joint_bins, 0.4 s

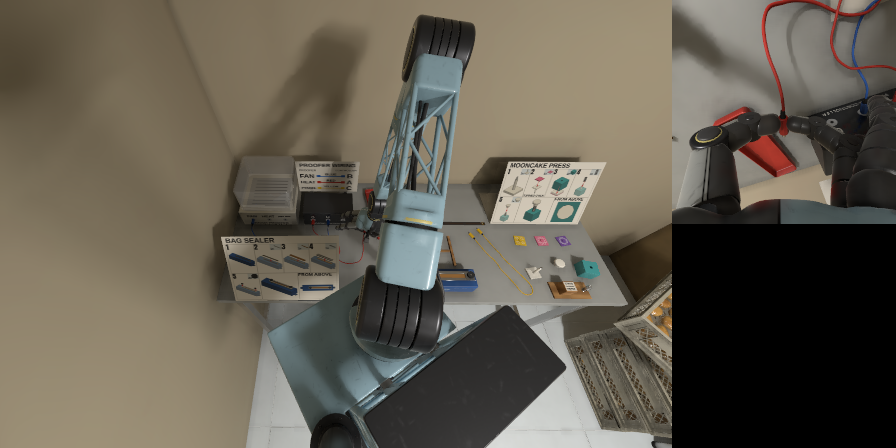R joints 44 58 6 131 -12 -18 -68, 448 -255 96, 21 1 -98, 76 62 17, 7, tips 0 -16 157, 30 112 167, 0 13 160, -30 112 167. Torso joints 809. Base. Head -32 57. Camera -1 167 1096, 46 -28 -84, -52 -85 0

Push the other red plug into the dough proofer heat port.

122 130 137 128 121 126 118 0 128 128 128 128 128 128 128 128 128 128 128 128 127 128 128 128 128 128
